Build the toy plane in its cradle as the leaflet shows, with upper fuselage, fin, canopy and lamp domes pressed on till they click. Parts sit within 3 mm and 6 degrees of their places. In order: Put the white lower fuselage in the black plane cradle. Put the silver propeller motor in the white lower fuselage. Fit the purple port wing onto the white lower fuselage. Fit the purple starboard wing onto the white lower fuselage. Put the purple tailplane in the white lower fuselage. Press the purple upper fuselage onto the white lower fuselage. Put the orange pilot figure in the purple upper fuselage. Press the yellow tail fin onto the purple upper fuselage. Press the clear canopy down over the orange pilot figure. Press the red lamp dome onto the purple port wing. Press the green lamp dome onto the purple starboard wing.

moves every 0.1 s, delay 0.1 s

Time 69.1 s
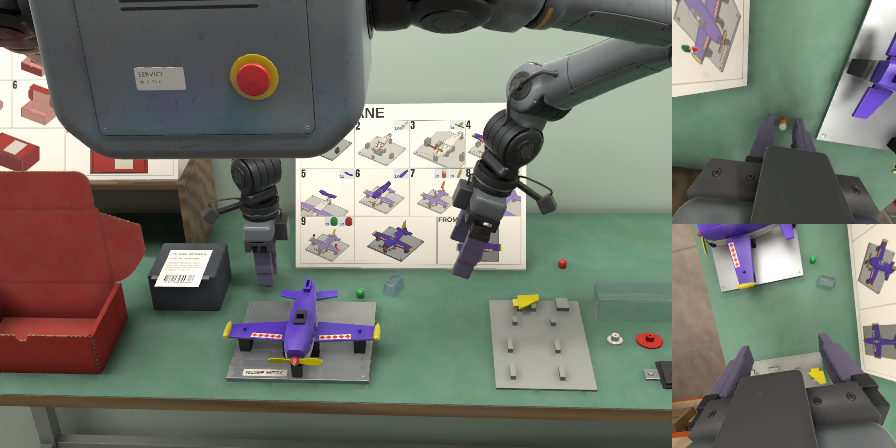C530 R537700559466594503509500600094e603592512 L456732597502600499490500401027e402618571

hold
L500500500
hold
hold
hold
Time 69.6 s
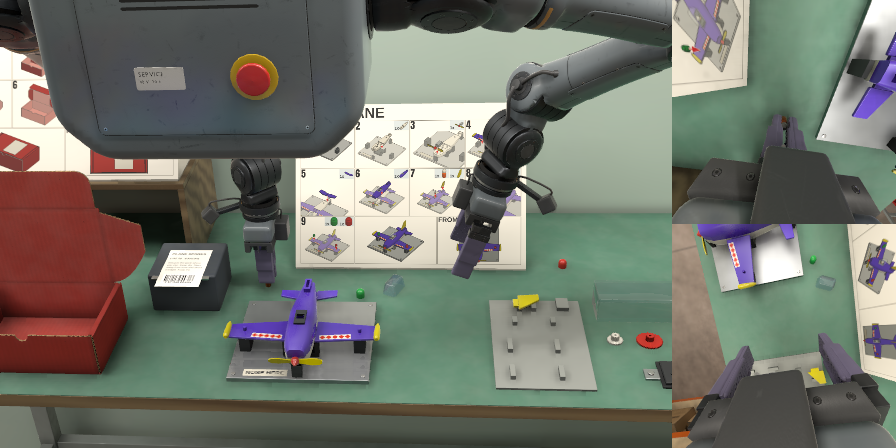C530 R537700559466594503509500600094e603592512 L456732597502600499490500401009e402618571

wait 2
L500491500
L500482500
L501478498
L504477491
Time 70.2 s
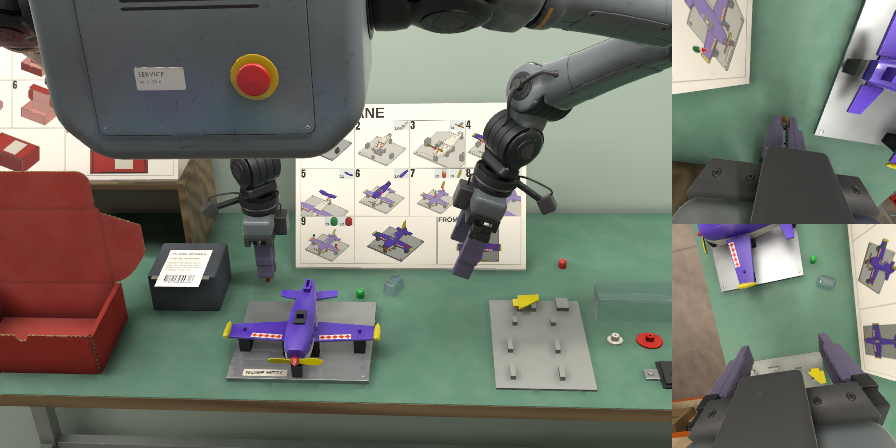C530 R537700559466594503509500600094e603592512 L456728597502600500490500401009e399616572

L507475479
L511473468
L513476461
L514481456
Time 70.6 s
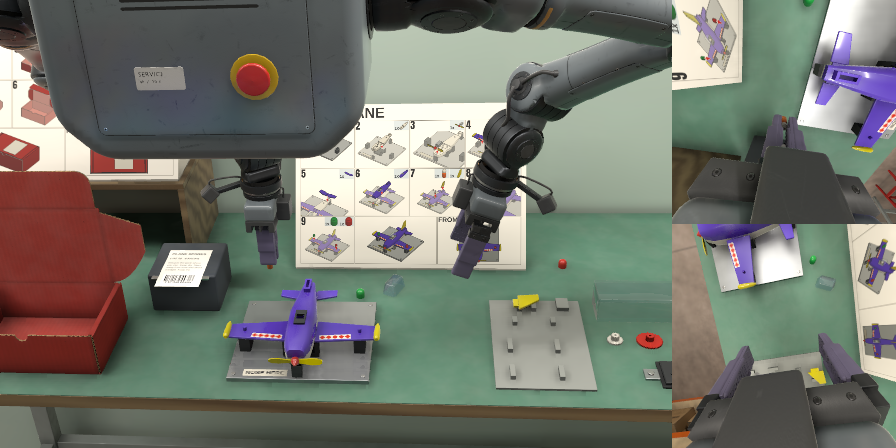C530 R537700559466594503509500600094e603592512 L460717588502600500490500401009e394614573

L515485453e507504497
L516487452e515496503
L517491452e523491507
L516496453e527493505
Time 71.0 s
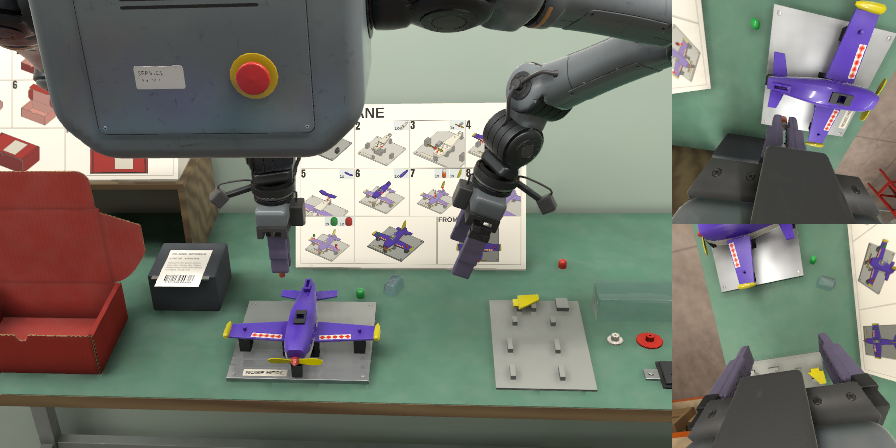C530 R537700559466594503509500600094e603592512 L467709568502600500490500401009e397614573

L513504458e527499500
L510512467500499500500e521506494
L506512482
L502509495500500500500
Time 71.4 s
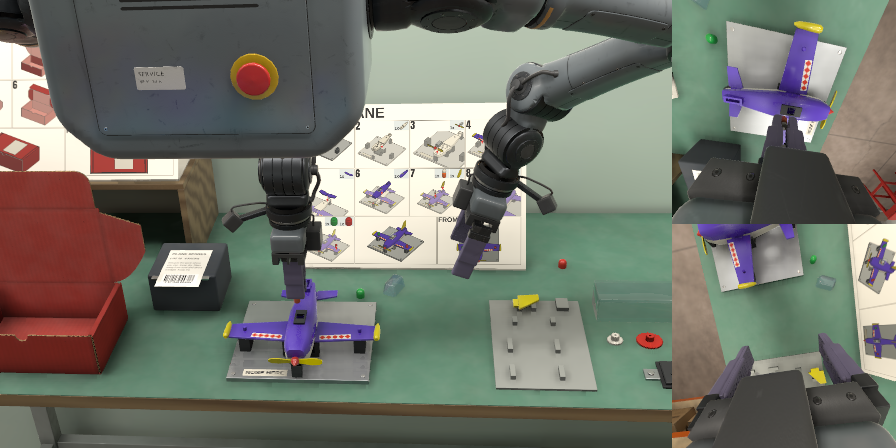C530 R537700559466594503509500600094e603592512 L473711550501600500490500400009e408614573

L500506500
L500504500
hold
hold
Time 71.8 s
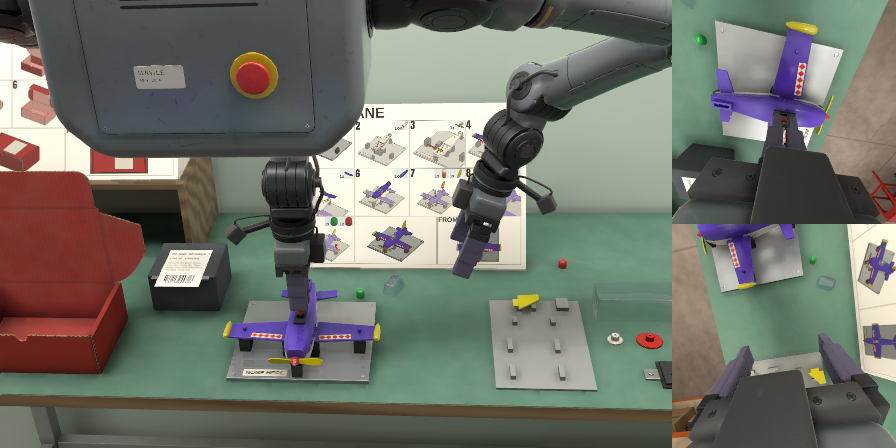C530 R537700559466594503509500600094e603592512 L474714548501600500490500400009e409616572

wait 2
L500501500
L500502500
L500502500499500500500
L500503500
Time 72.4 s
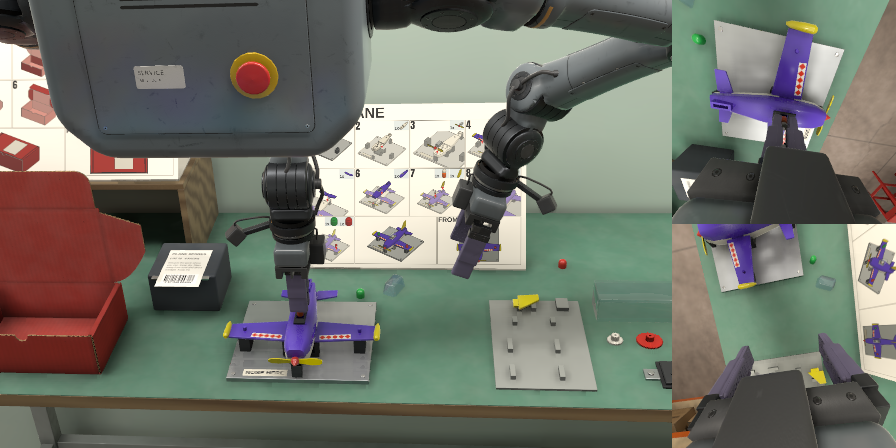C530 R537700559466594503509500600094e603592512 L474714548501600500490500400009e409616572

L500504500
L500504499
L500504500
L500504500
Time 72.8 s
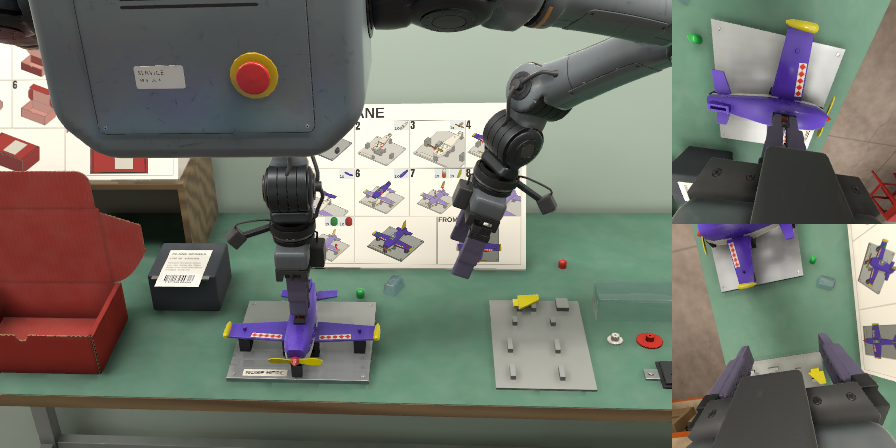C530 R537700559466594503509500600094e603592512 L474716548501600499490499400009e409616571

L500505500
L500505500
L500504500
hold
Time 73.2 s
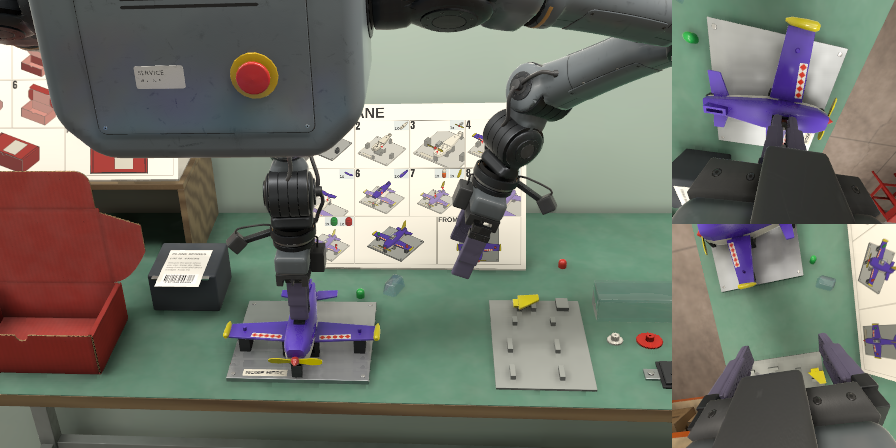C530 R537700559466594503509500600094e603592512 L474718548501600499490499400009e409617571

hold
hold
L500500500500500500515
L500500500500500500513
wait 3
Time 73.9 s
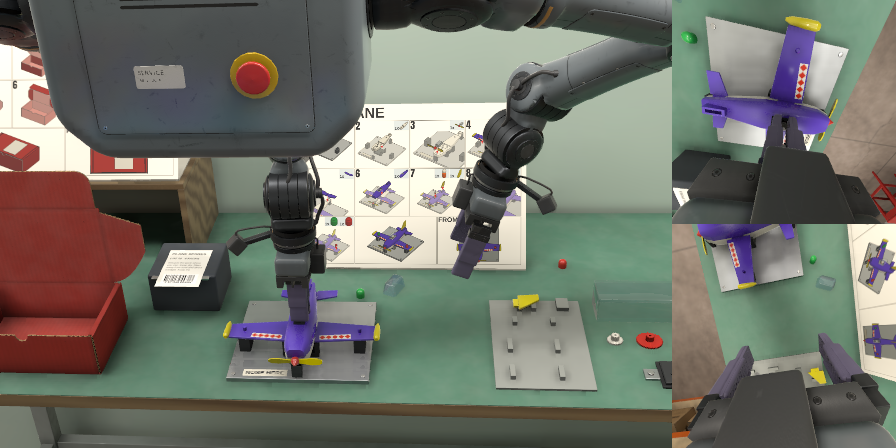C530 R537700559466594503509500600094e603592512 L474718548501600499490499400010e409618571

hold
hold
hold
R514504507500500495460 L500489500
R528510513499500491460 L499479500500500500540
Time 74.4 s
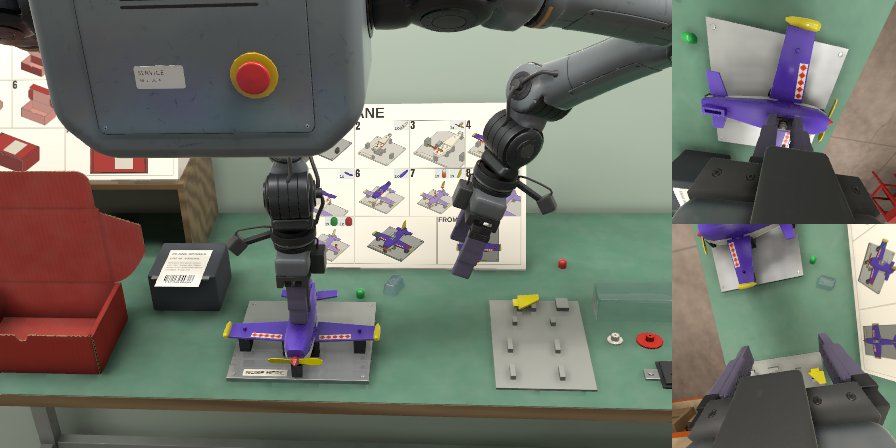C530 R538700560467594503509500600094e603592512 L474718548501600499490499400022e409618571

R535514517499500489460 L497476502500499498540
R536519517499500488500 L491476500500498497540
R532527515498500487500 L479475498500498496540
R527533513498500487460 L468474497499497494540e454485508
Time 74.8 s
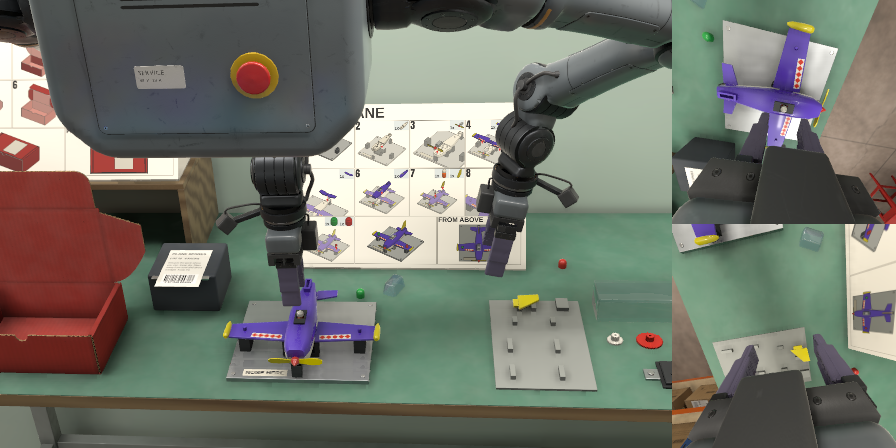C530 R553708567483599501509500600072e601594517 L471707548505600499492500400049e404614573

R517534508499500488471e485516521 L459476497499497493538
R509531503499500490500 L455479496499497493500
R504518501500500494500 L453483495499496493500
L453486496500496493500
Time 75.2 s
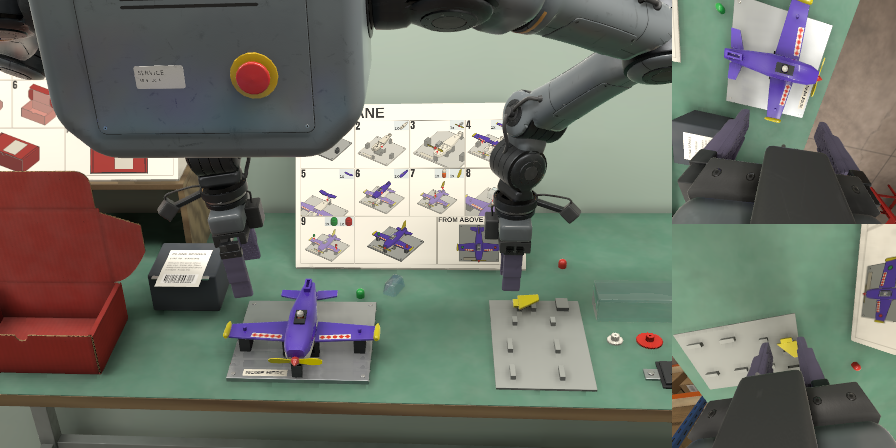C530 R560722571499600499509501600036e595601526 L453696546516599499497500400094e379607574

L453488495500497493500
L452490496500497493500
L451492496500496493500
L452495496500496493500
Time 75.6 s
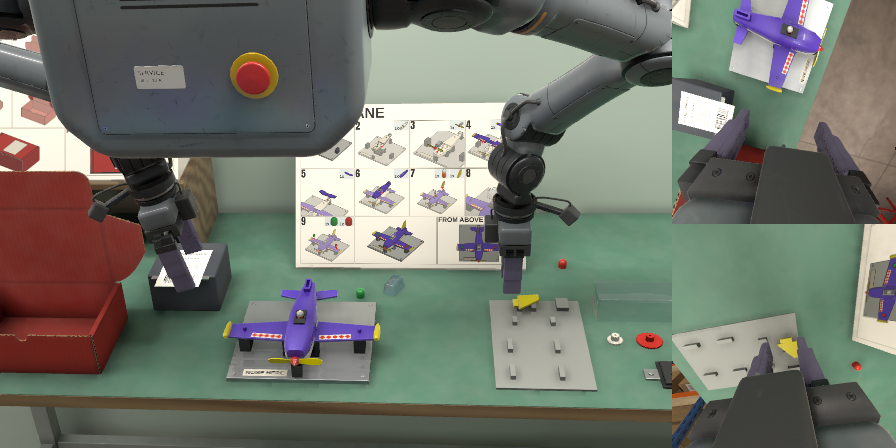C530 R560722571500600500509500600036e594602526 L432691544526597501503500400094e346599558

L457503497500497493500
L464509497500497494500
L479507499500498496500
hold
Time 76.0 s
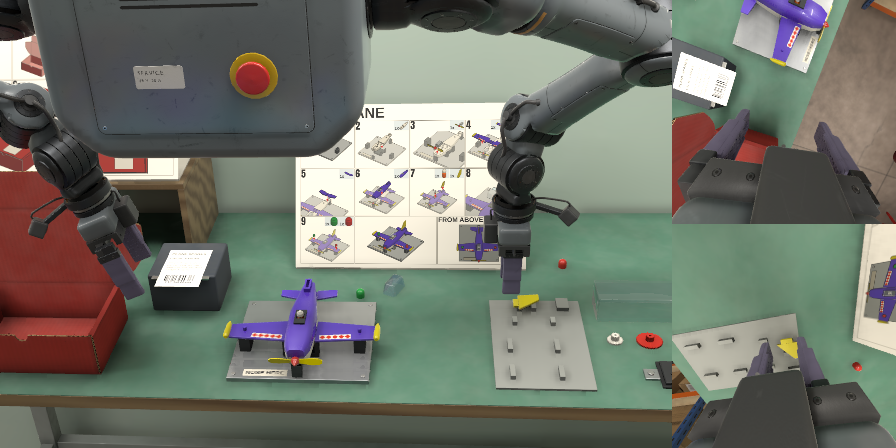C530 R560722570500600500509500600036e594602526 L414692542535594502508500400094e326587533

L500501501
hold
R499502500
R500506501
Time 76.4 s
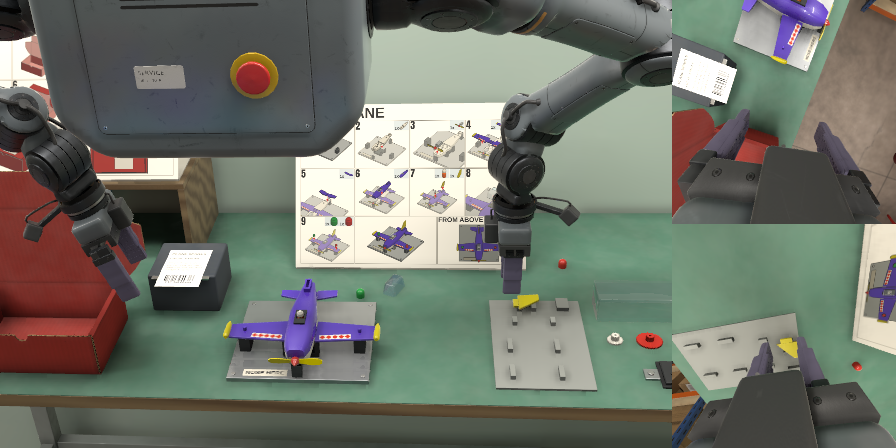C530 R560722571500600500509500600036e594602526 L414693542535593502508500400094e324586531

R500511501
R500514501
R500514501
R501513501
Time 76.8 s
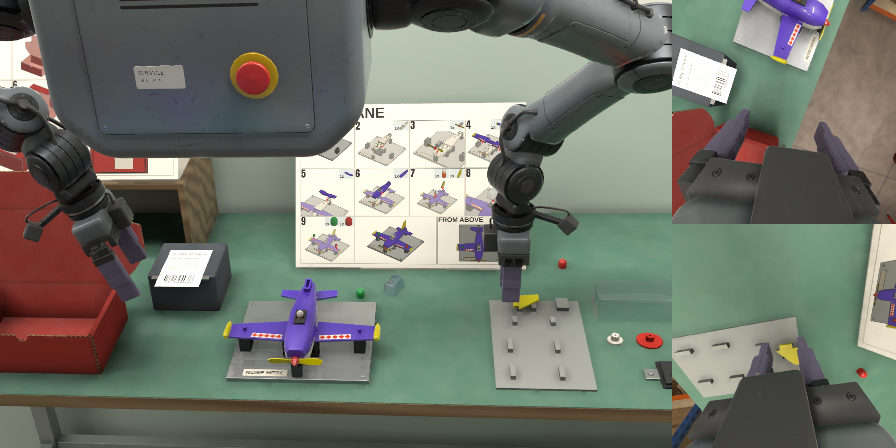C530 R560727571500600500509500600036e592604527 L414693542535593502508500400094e324586531

R501512500
R500509500
R500506500
hold
